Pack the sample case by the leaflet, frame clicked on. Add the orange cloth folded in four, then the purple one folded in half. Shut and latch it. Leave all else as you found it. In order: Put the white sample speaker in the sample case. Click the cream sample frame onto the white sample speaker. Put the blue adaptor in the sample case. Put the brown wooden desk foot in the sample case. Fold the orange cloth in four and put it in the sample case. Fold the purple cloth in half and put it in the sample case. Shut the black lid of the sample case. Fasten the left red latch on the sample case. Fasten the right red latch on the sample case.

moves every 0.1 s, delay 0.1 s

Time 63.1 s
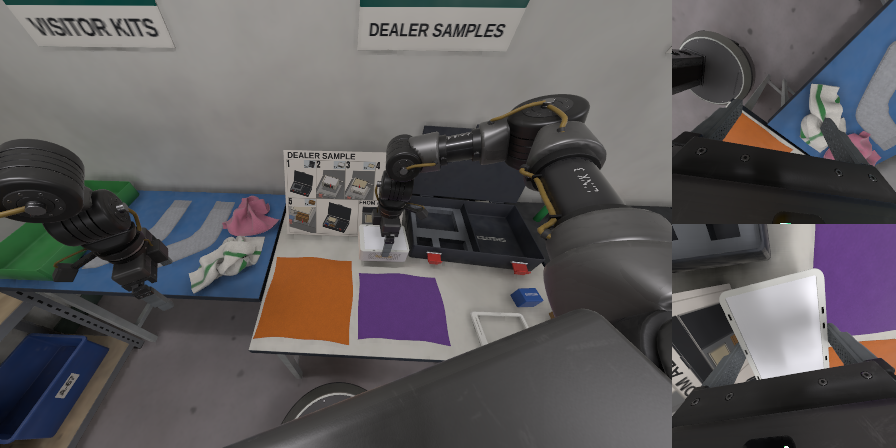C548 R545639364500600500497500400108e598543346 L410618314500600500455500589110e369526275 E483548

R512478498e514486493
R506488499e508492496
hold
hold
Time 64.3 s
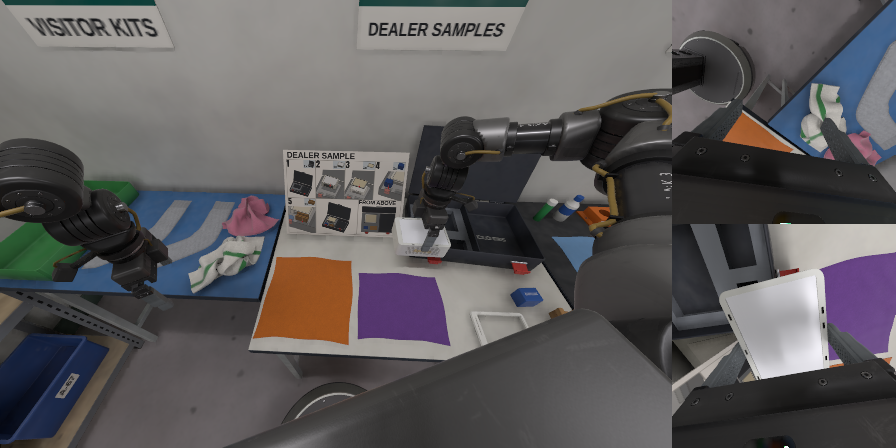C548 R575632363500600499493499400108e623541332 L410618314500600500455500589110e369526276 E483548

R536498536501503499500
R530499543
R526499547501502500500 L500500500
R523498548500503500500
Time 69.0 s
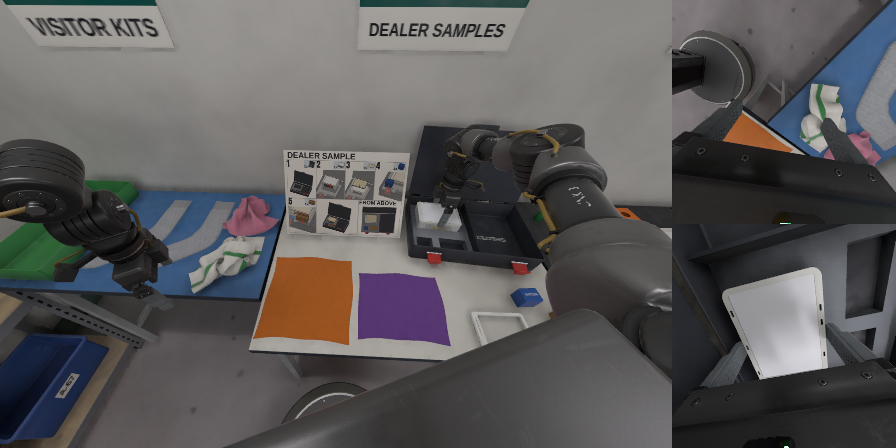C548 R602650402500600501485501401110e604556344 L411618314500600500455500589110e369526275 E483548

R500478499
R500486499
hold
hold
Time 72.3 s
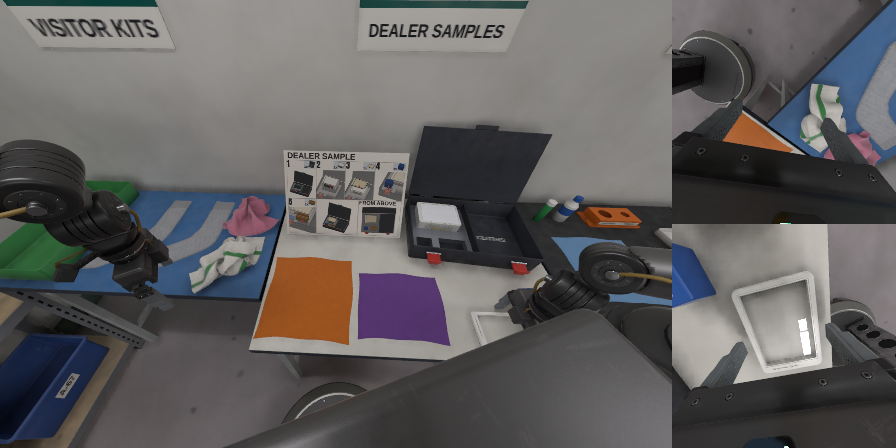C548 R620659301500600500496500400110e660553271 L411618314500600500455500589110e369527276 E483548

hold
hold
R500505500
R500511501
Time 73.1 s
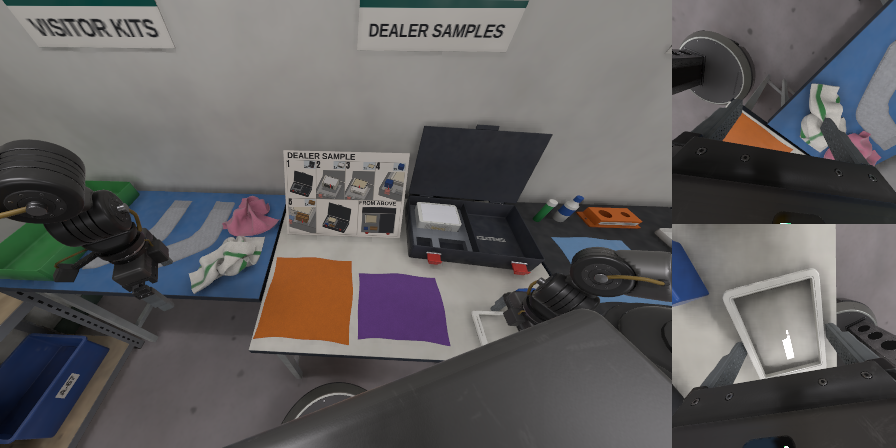C548 R620665301500600500495500400110e659554276 L411619314500600500455500589110e369527276 E483548

hold
hold
hold
R500500500500500500460
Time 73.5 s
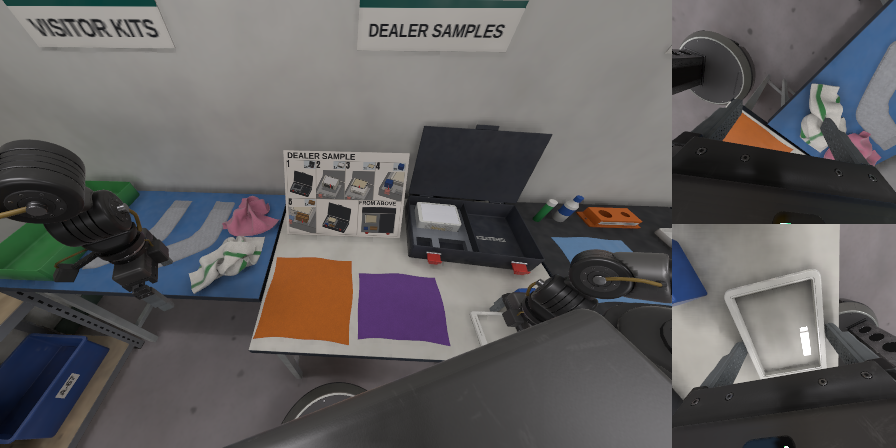C548 R620665301500600500496500400110e659554275 L410618314500600500455500589110e369527276 E483548

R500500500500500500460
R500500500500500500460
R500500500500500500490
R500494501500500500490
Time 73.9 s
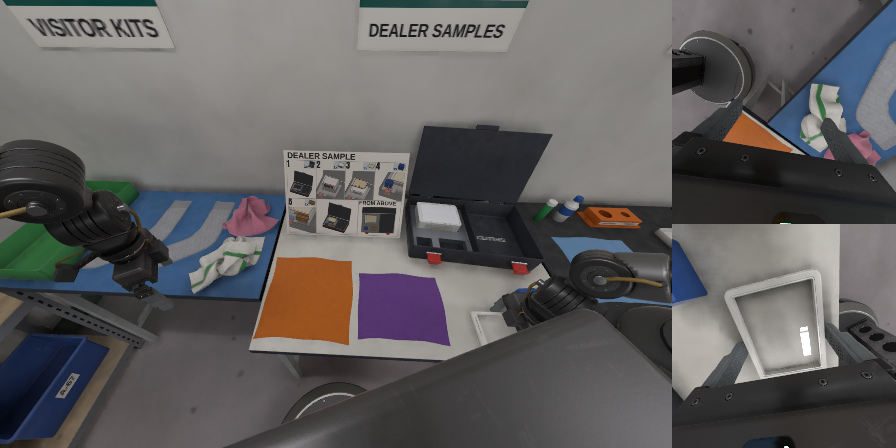C548 R620665301500600500496500400107e659554275 L410618314500600500455500589110e369527276 E483548

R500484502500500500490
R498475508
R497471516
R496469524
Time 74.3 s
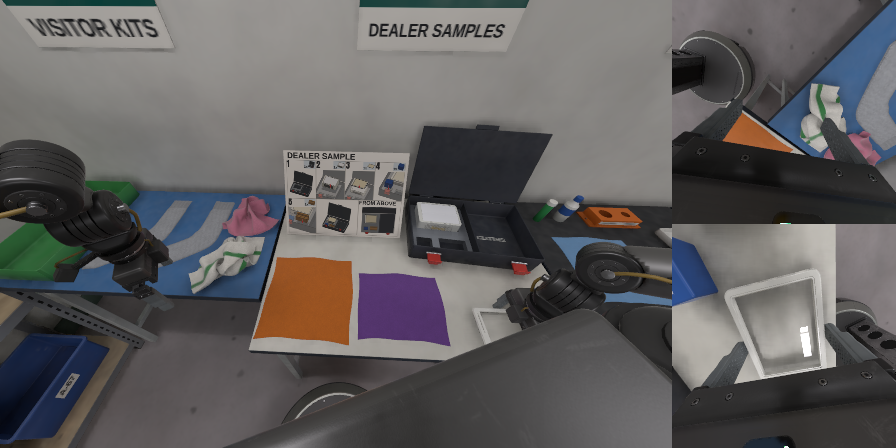C548 R620657304500600501496501400108e660553273 L410618314500600500455500589110e369527276 E483548

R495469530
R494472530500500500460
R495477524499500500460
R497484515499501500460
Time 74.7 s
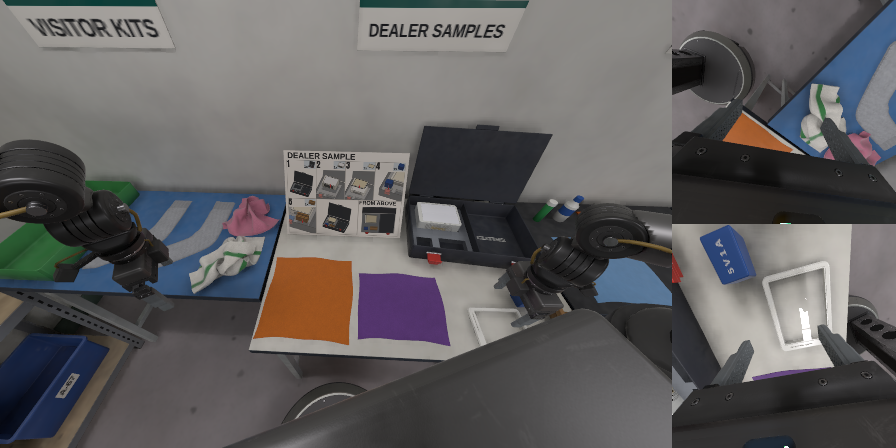C548 R618645315500600501496501400076e659553278 L410619314500600500455500589110e369527276 E483548

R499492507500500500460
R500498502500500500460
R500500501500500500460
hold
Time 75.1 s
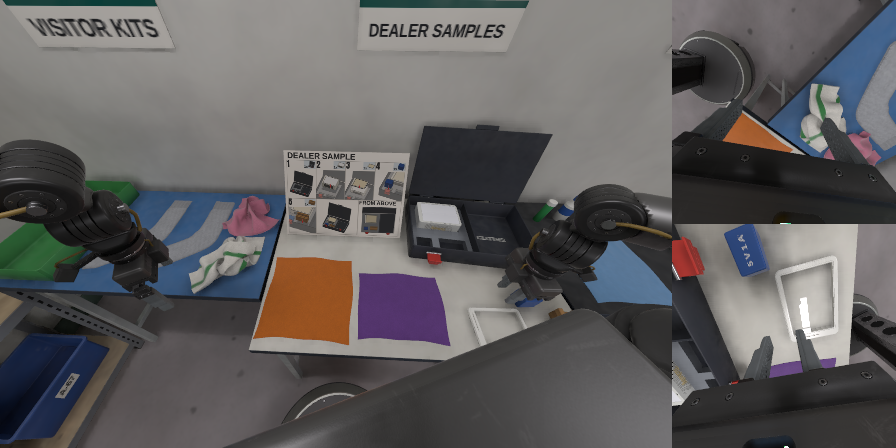C548 R617642318499600500496500400018e658553279 L410618314500600500455500589110e369527276 E483548

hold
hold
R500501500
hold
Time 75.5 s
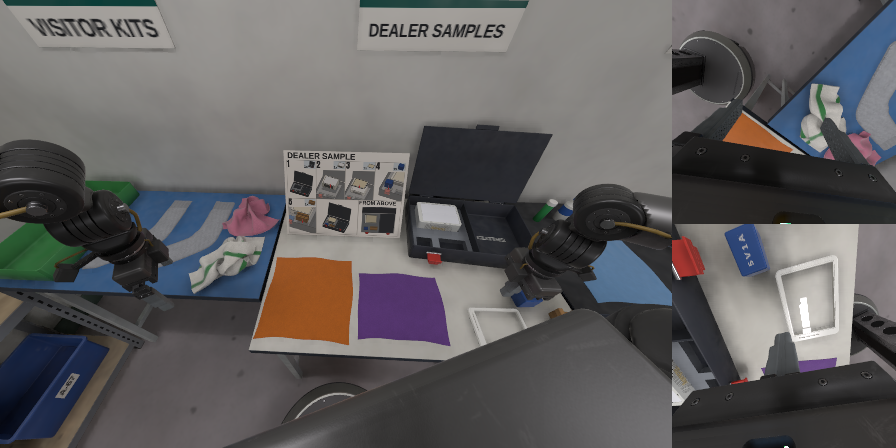C548 R617642318499600500496500400000e658553280 L411618314500600500455500589110e369527276 E483548

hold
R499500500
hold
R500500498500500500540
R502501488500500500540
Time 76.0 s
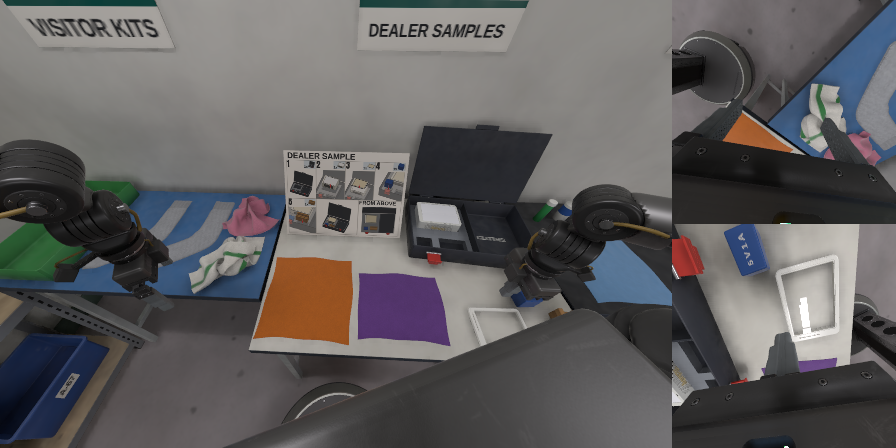C548 R617642318499600500496500400000e658553279 L410618314500600500455500589110e369527276 E483548

R504503477500499499540
R506510470500499499540e505500474
R505518471500500500540e504502476
R503526479500500500540
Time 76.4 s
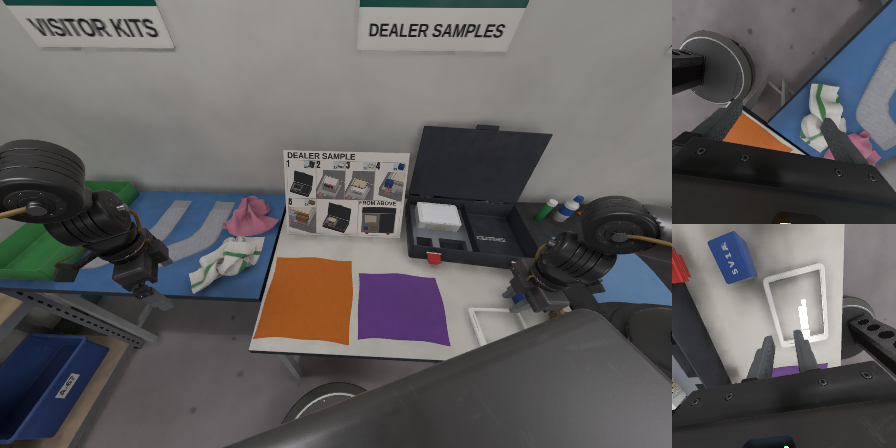C548 R619645309500600500497500400042e660552271 L410618314500600500455500589110e369526276 E483548

R502529489500500500540
R501528496500500500540
R500523499500500500532
R501513499
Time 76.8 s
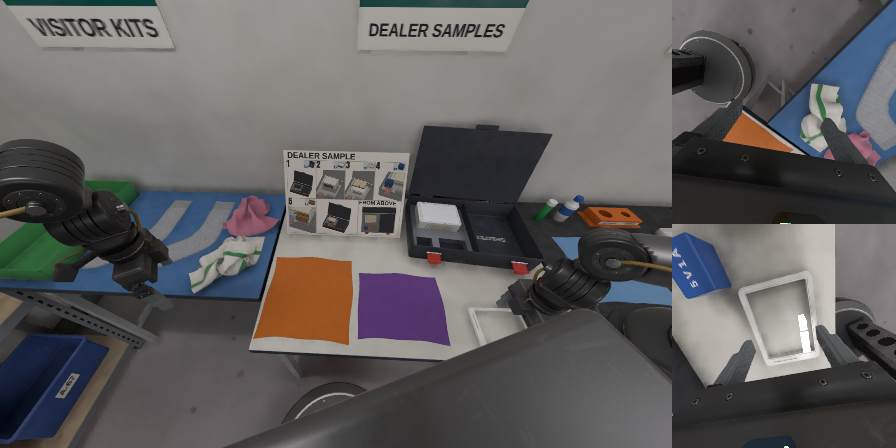C548 R619657304500600500497500400100e659553274 L410618314500600500455500589110e369527275 E483548

R501504499
R500500499
hold
hold
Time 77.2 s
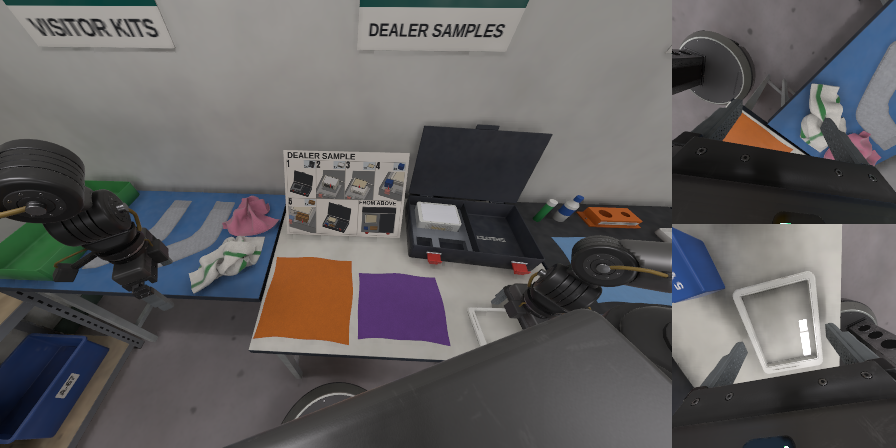C548 R620659304500600500497500400110e659554275 L410618314500600500455500589110e369527276 E483548

R499505501
R499510500500500501500
R499512500
R500511500
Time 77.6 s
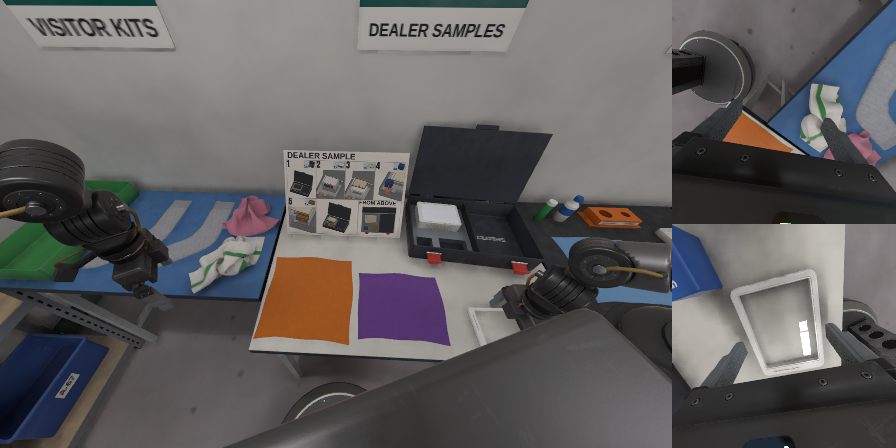C548 R619662304500600500497500400110e659554277 L411618314500600500455500589110e369527276 E483548

R500507500
hold
hold
R500499499501500500460
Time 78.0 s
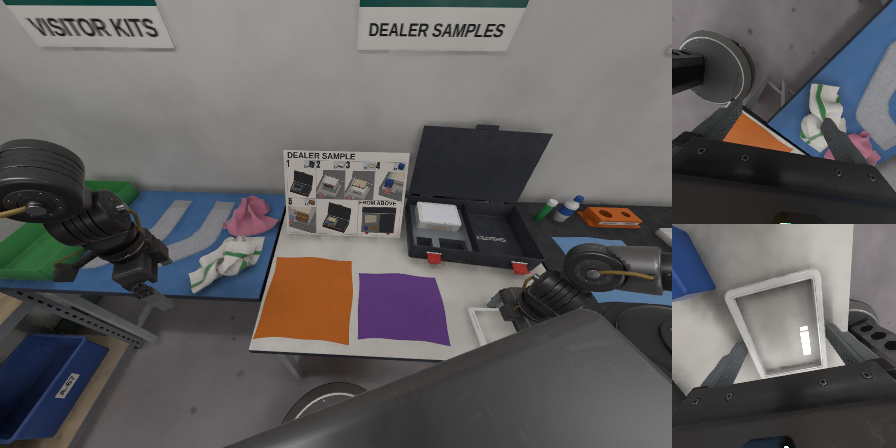C548 R619665304500600500497500400110e659554278 L410618314500600500455500589110e369527276 E483548

R500500500501500500460
R500500500500500500460
R500500500500500500490
R500498500500500500490
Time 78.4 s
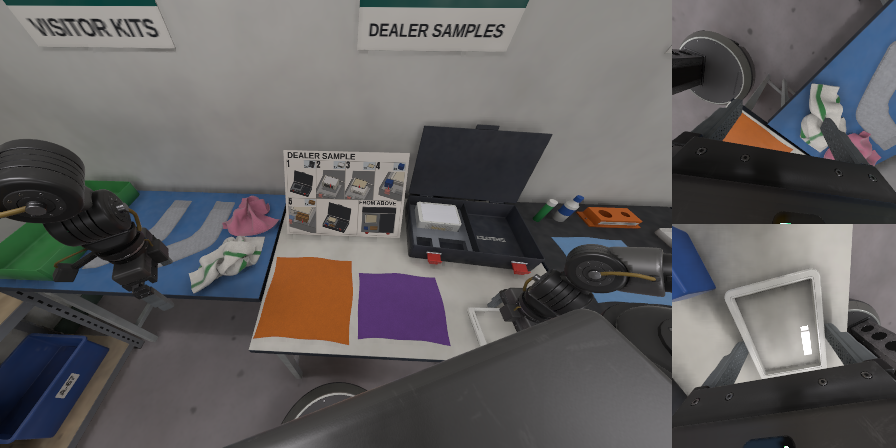C548 R619664304500600501497501400107e659554277 L410618314500600500455500589110e369527276 E483548

R499490501500500500490
R499480504
R497472512
R496469521
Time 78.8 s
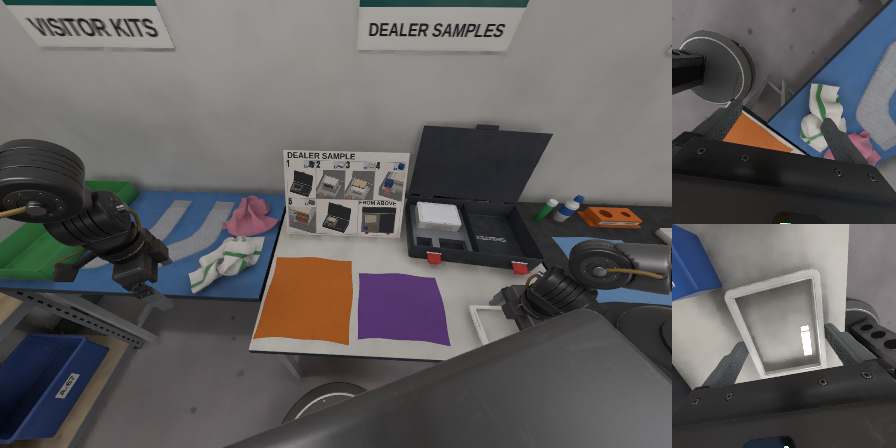C548 R619659305499600501497501400107e659553275 L410618314500600500455500589110e369527276 E483548

R495468528
R495470531
R495474527
R496480521
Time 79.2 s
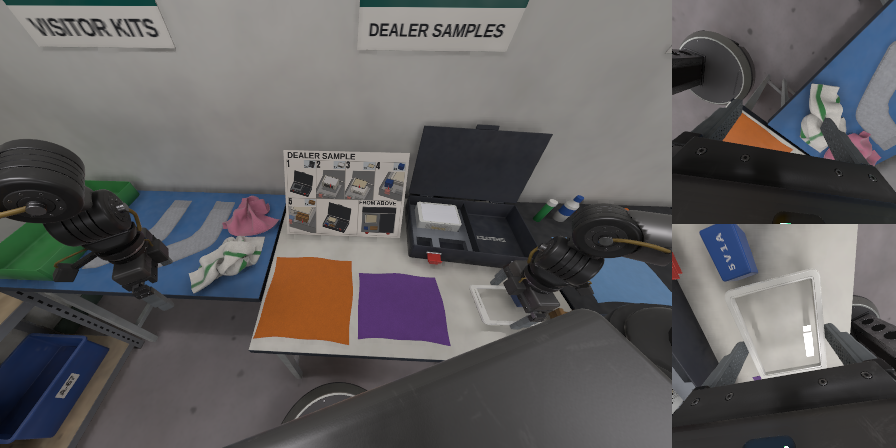C548 R617645317499600501497501400107e658553279 L410618314500600500455500589110e369527276 E483548

R498488512
hold
hold
hold
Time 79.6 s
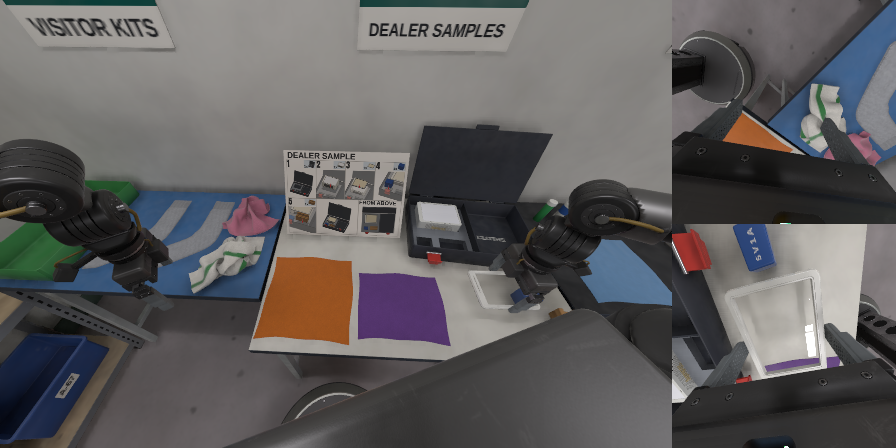C548 R616641321500600501497501400107e658553282 L410618314500600500455500589110e369527276 E483548

R496500518
R493500536500501500500
R490499548499502500500
R490499552500502500500
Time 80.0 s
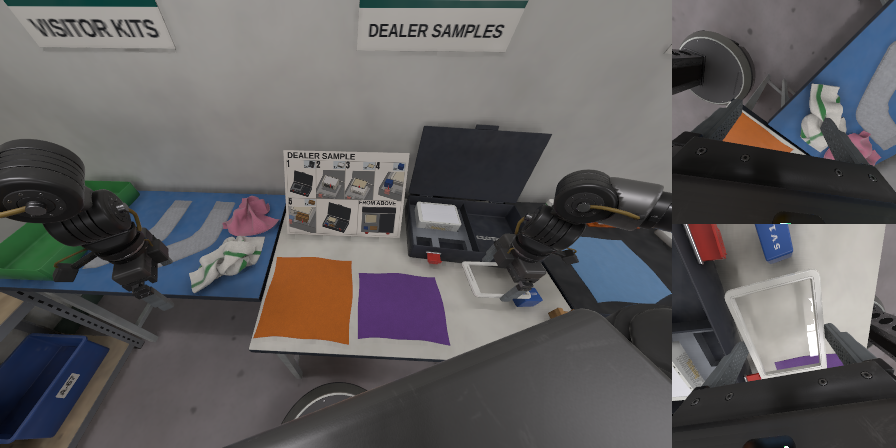C548 R614641334499600500495500400107e654554293 L410618314500600500455500589110e369527276 E483548

R490499552501502500500e480499542 Le500500500
R491499552501502499500
R491498553501502499500
R490499553500503500500
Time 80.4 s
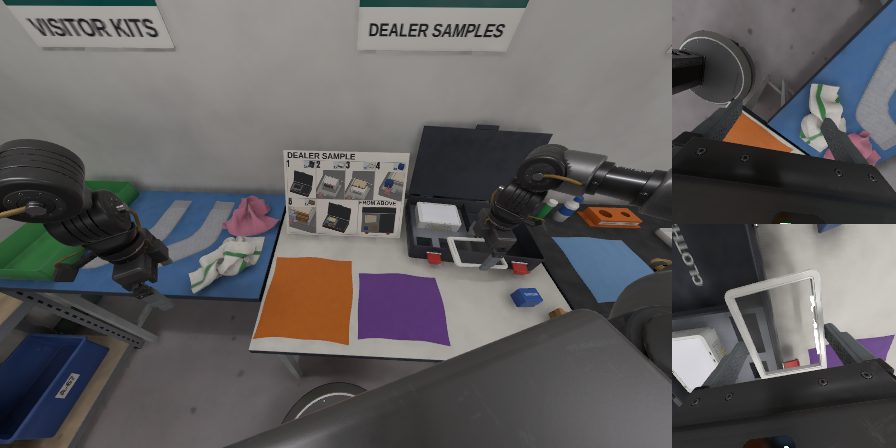C548 R610641357500600500492500400107e644553311 L410618314500600500455500589110e369527276 E483548

R489500554e469497538
R489500554501502500500e465491539 Le500500500
R490499553501502499500e460489538
R491498552501502499500e459494537
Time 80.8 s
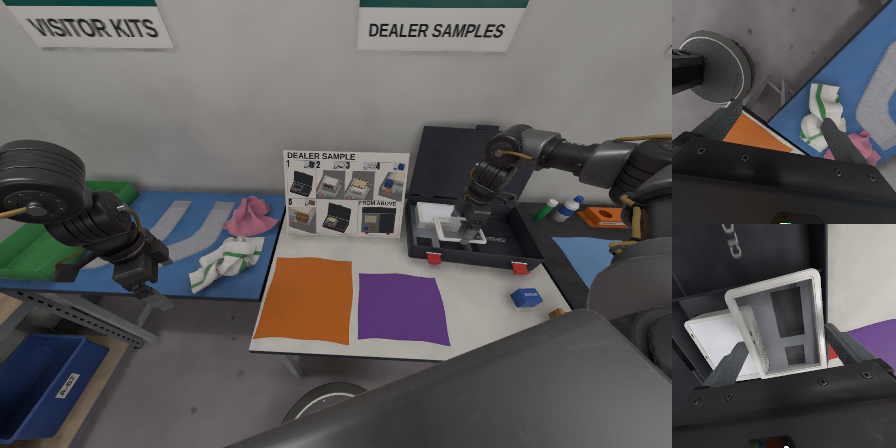C548 R606641379499600500489500401107e629551328 L410618314500600500455500589110e369527276 E483548

R491499552501502499500e453499536
R491502549501502500500
R493507538501502500500
R497512523
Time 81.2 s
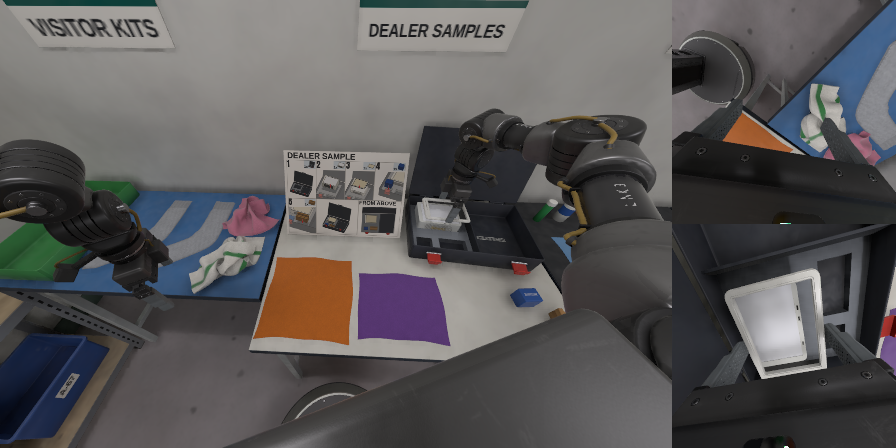C548 R602642400499600500486500401107e609552342 L411619314500600500455500589110e369527275 E483548

R500509509
R500504502
hold
hold
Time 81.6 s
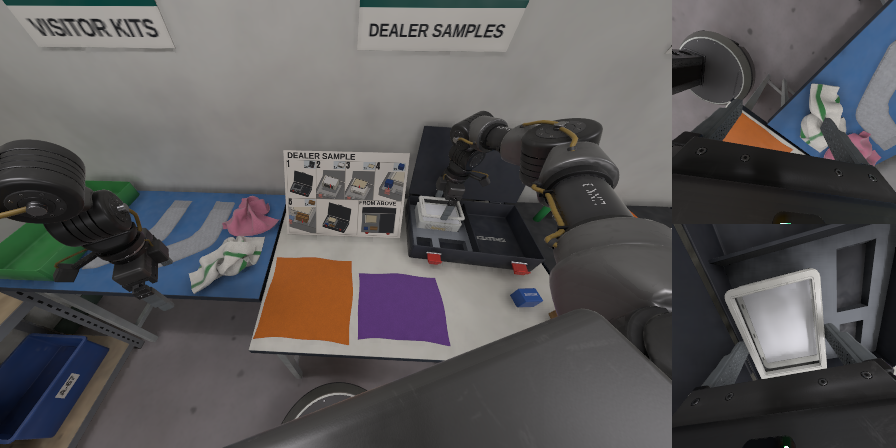C548 R602644402500600501486501401107e604555344 L410618314500600500455500589110e369527276 E483548

hold
R500505500
R501510499
R501512499
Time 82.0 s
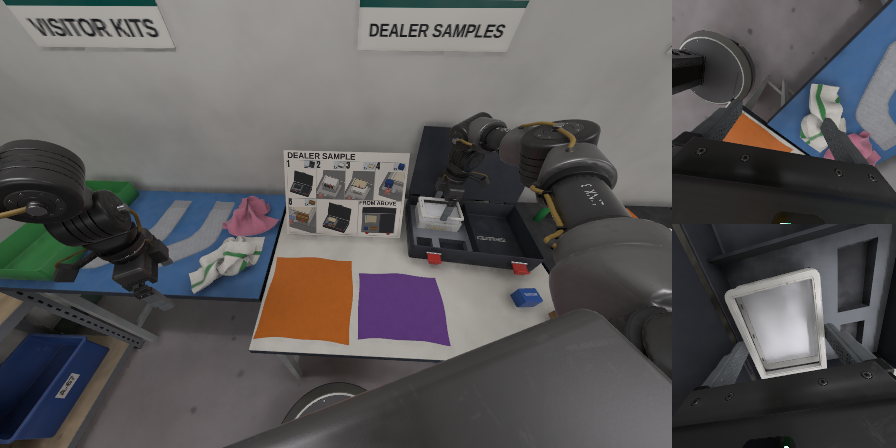C548 R602647402500600501486501401107e604556344 L411618314500600500455500589110e369527276 E483548

R500510499500501500500
R500508499
R501506499
hold
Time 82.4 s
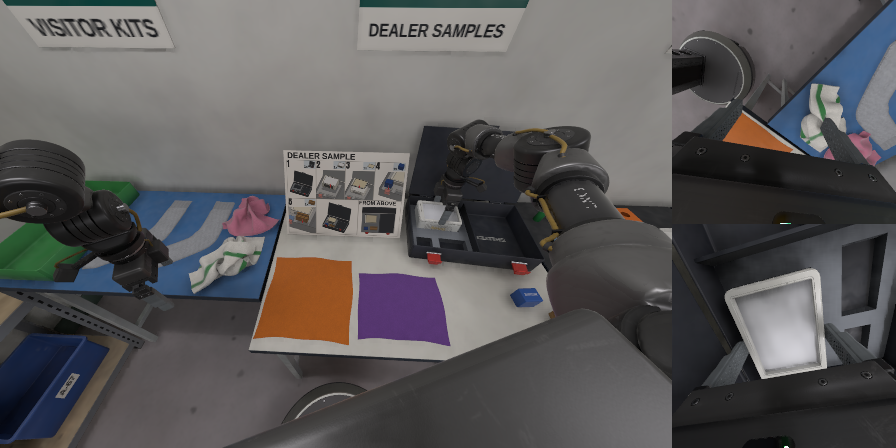C548 R602650402500600501485501401107e604559344 L411618314500600500455500589110e369527276 E483548

hold
hold
R500502500
R500504500
R500507500
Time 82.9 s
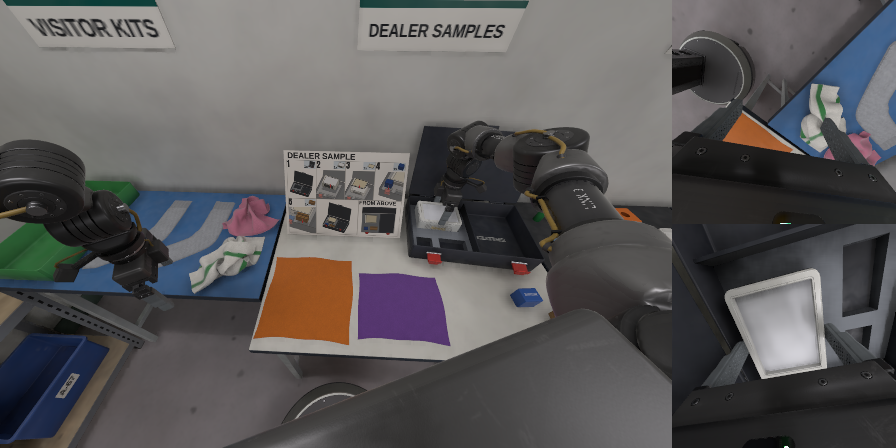C548 R602650402500600501485501401107e603559344 L411618314500600500455500589110e369527276 E483548

R500509500
hold
hold
R500505500
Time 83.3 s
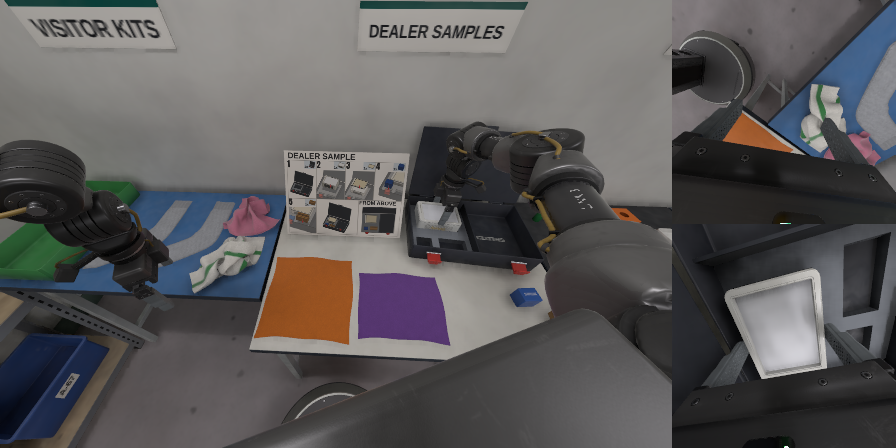C548 R602651403500600501485501401107e603559345 L411619315500600500455500589110e370527276 E483548

R500501500
R500498500
R500496500
R499495500
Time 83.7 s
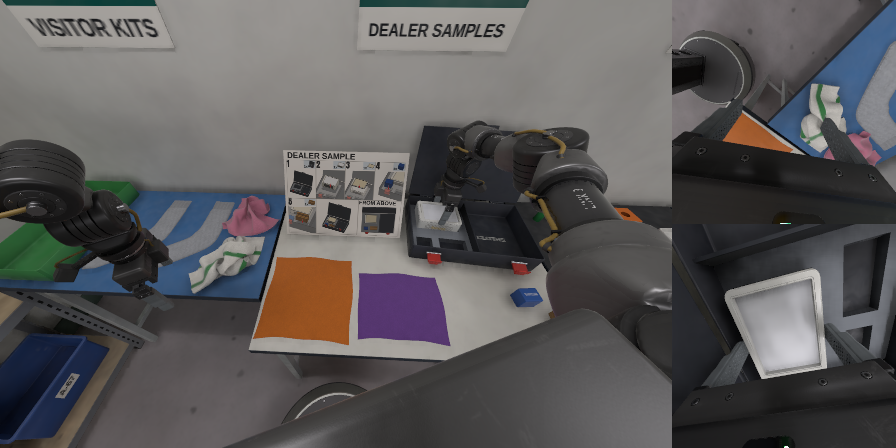C548 R602650402500600500485500401107e603559344 L410618314500600500455500589110e369527275 E483548

hold
hold
R501498499
hold
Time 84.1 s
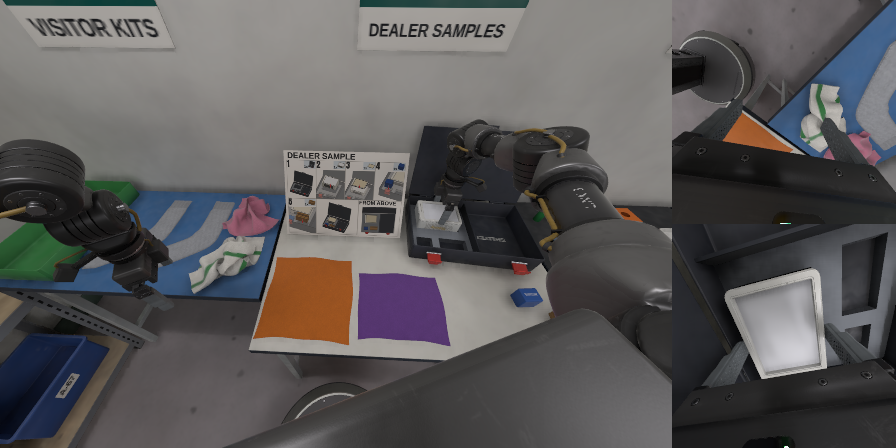C548 R602650402500600501485500401107e604558344 L410618314500600500455500589110e369527276 E483548

hold
hold
hold
R499500499
R500502499500500500514
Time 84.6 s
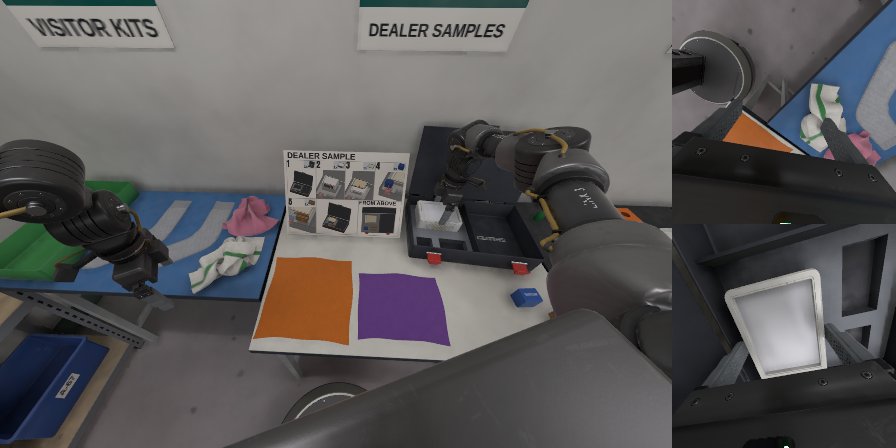C548 R602650402500600501485501401107e604558344 L410618314500600500455500589110e369527276 E483548

R500502500
R500498500
R500489499
R503481495
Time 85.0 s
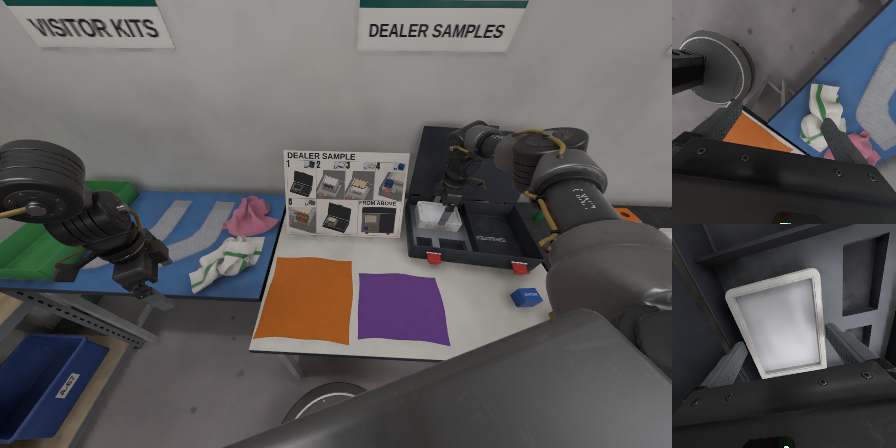C548 R602649402500600501485501401110e604558344 L411618314500600500455500589110e369527276 E483548

R510479482500498500500
R519483465499497500500
R527491452499497500500
R530498447500496500500
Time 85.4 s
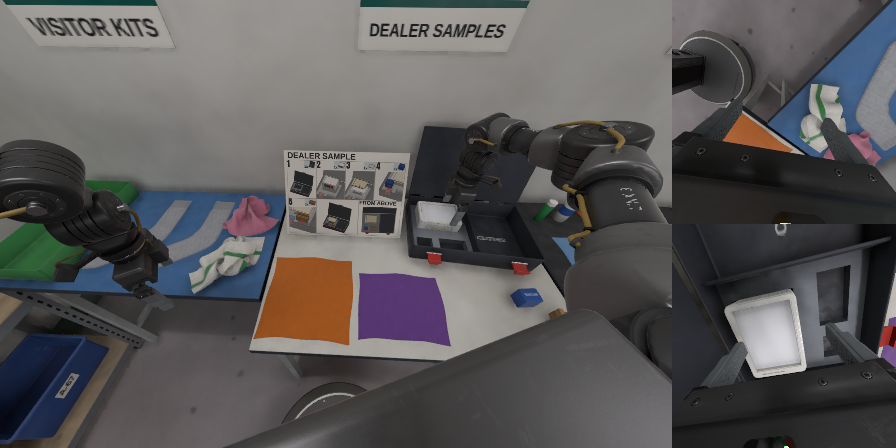C548 R609642389500600500488500401110e623552334 L411619314500600500455500589110e369527276 E483548

R531501445500496500500e552495454
R530500446499496501460
R529501445499496501460
R529501445499496500460
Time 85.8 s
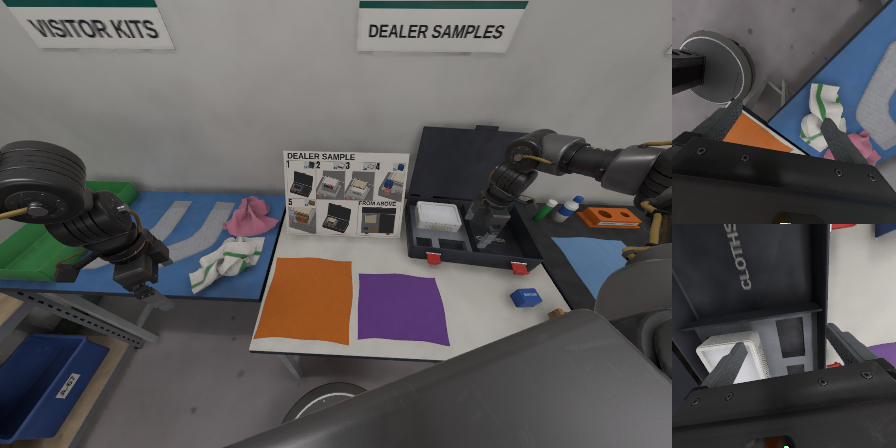C548 R622643366500600501494501400106e643552313 L411619314500600500455500589110e369527276 E483548

R531501445499496500460
R531501446499496500472
R531501445500497500500
R530501446500497500500e520510442
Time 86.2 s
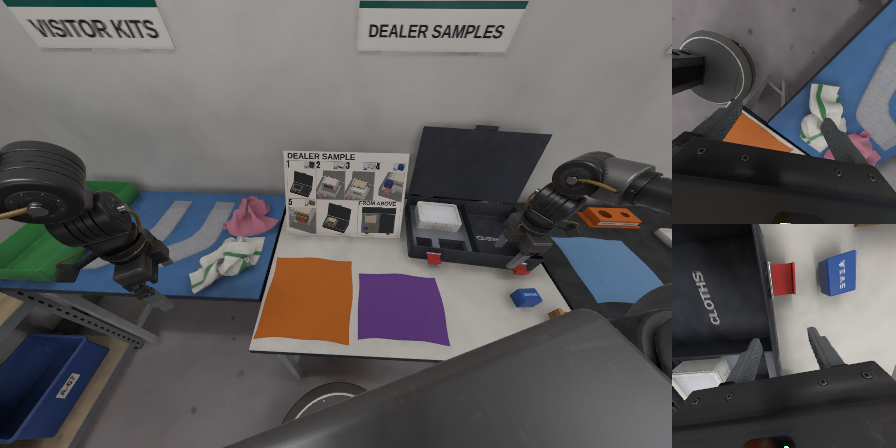C548 R635643342500600500500500400064e655554289 L410619314500600500455500589110e369527276 E483548

R527505450499496500500e515507447
R522511458499496500500e510498461
R516517472
R508519487
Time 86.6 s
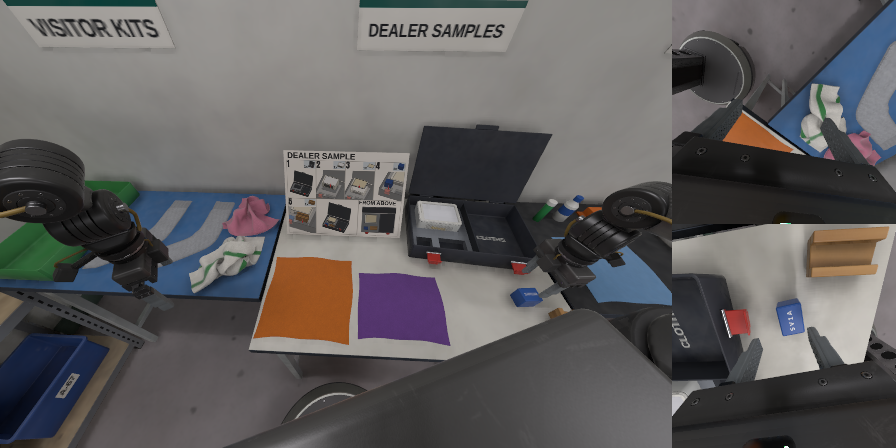C548 R645647325500600500505500400064e660554272 L410618314500600500455500589110e369527276 E483548

R503512496
R501505498
hold
hold
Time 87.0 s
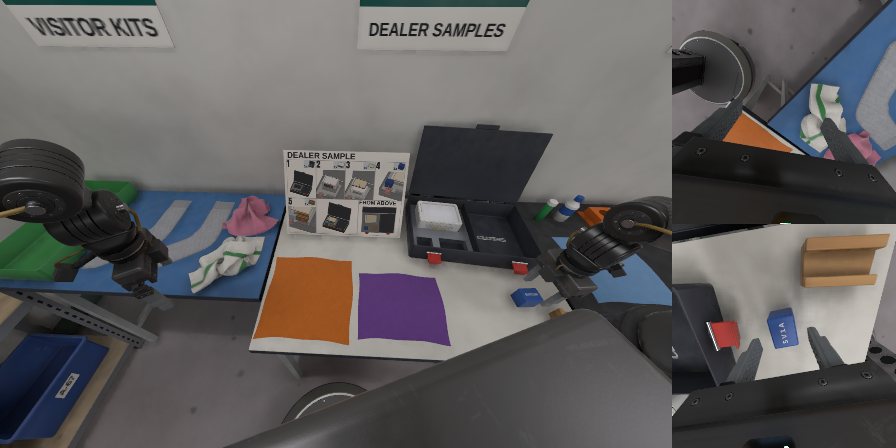C548 R646650323500600500504500400064e660554271 L410618314500600500455500589110e369527276 E483548

hold
hold
hold
R499499501
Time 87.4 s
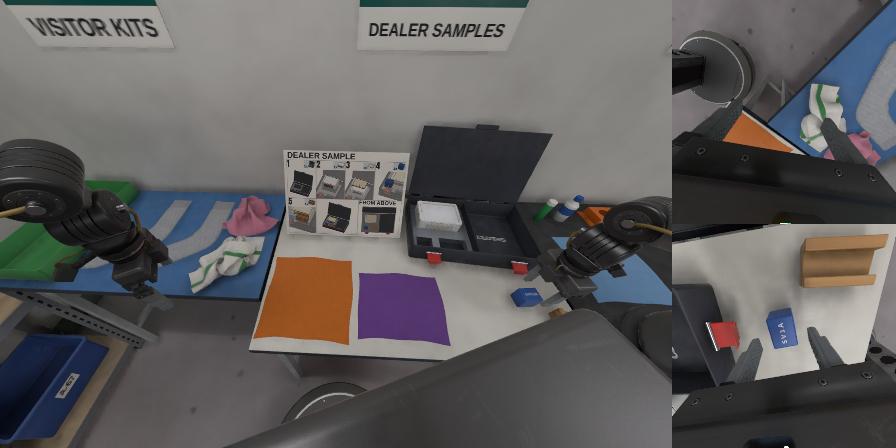C548 R646650323500600500504500400064e660554271 L410618314500600500455500589110e369527276 E483548

R499502501
R499507501500501500500
R500511502
R500514502501501500500
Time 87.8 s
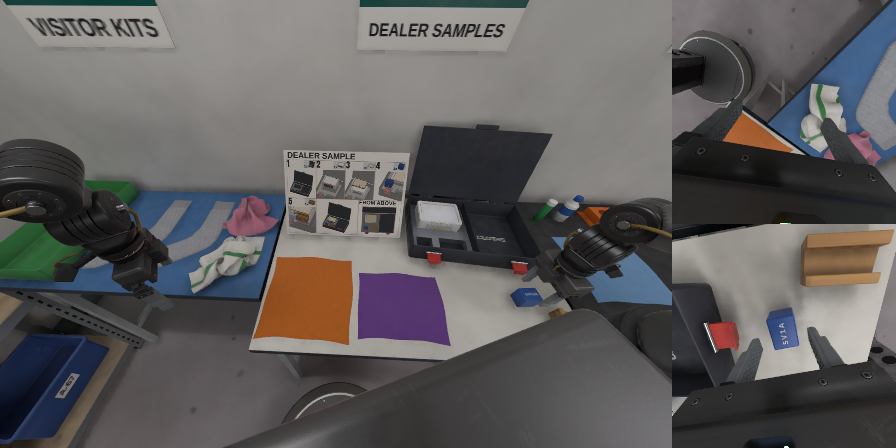C548 R645653324500600499504499400064e660554273 L411618314500600500455500589110e369527276 E483548

R500515500
R500516499
R500513500
hold
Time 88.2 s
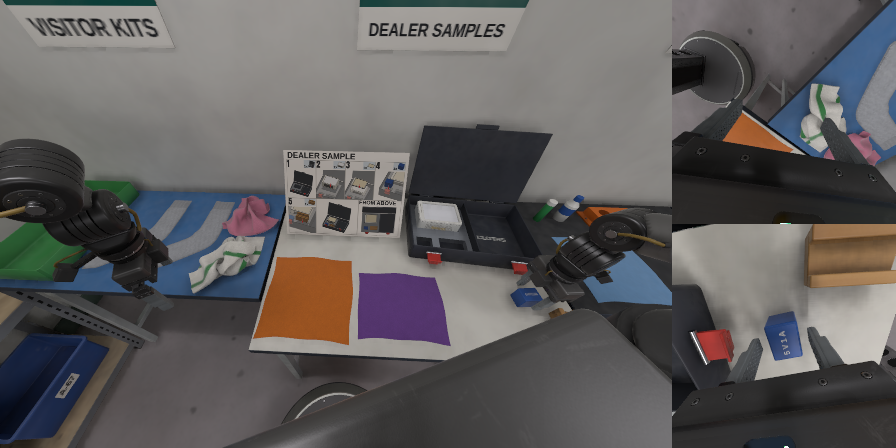C548 R645659324500600500503500400064e659554276 L410618314500600500455500589110e369527276 E483548

hold
hold
R500500499500500500460
R500500500500500500460
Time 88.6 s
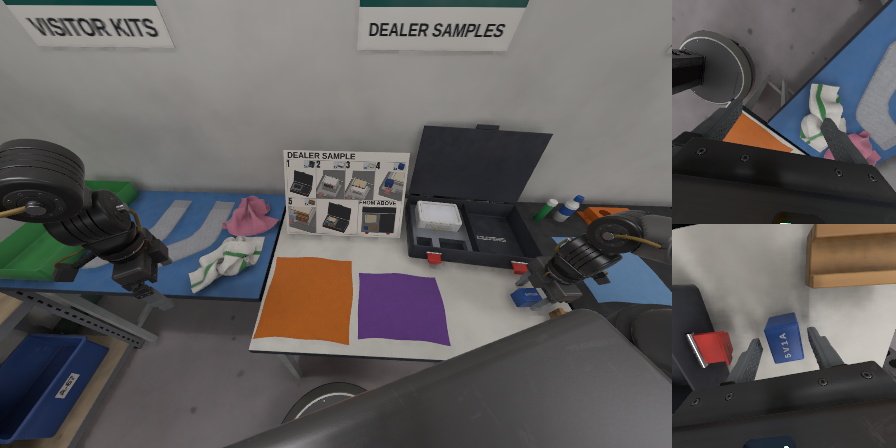C548 R645659324500600500503500400064e659554276 L410618314500600500455500589110e369527276 E483548

R500500500500500500460
R500500500500500500460
R500500500500500500460
R500500500500500500490
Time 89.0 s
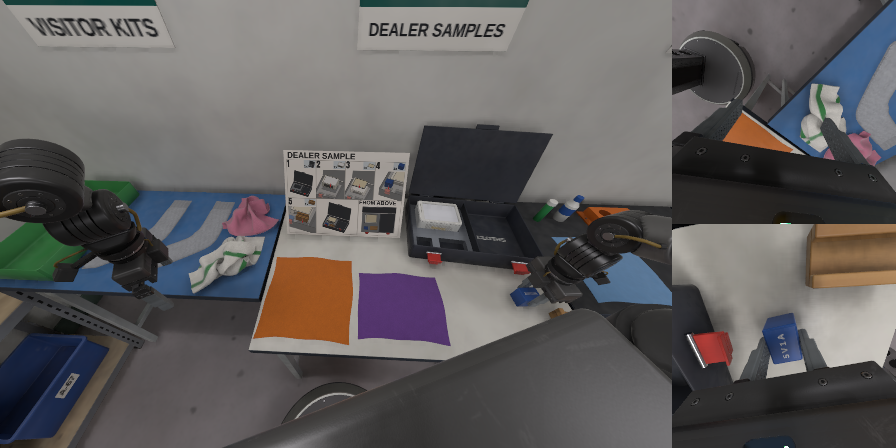C548 R646659324500600500503500400039e659554276 L410618314500600500455500589110e369527276 E483548

R499494500500500500490
R498484501500500500490
R494475505
R487470510
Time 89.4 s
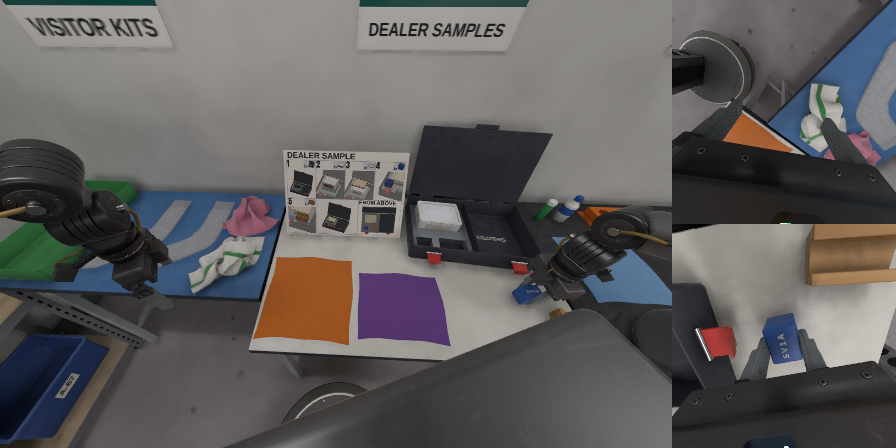C548 R644653325500600501503501400039e659554274 L410618314500600500455500589110e369527276 E483548

R480468516
R476469520
R477473519
R481477515
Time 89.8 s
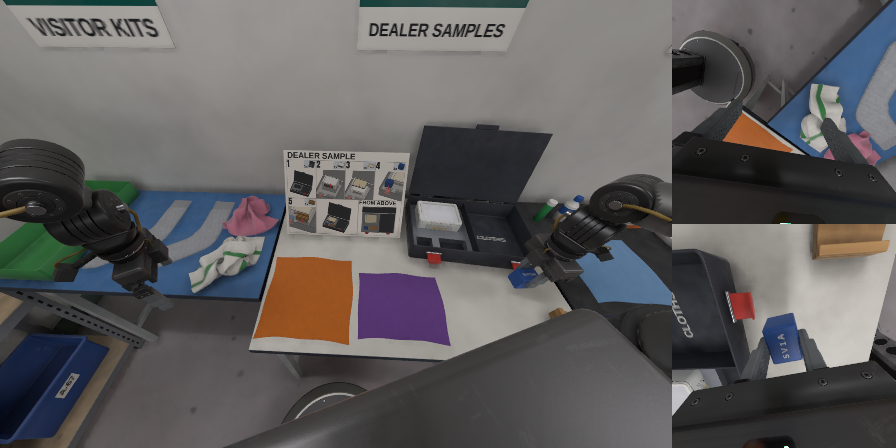C548 R635640332500600501503501400039e658553279 L411618314500600500455500589110e369527276 E483548

R488484509
R494493504
hold
hold
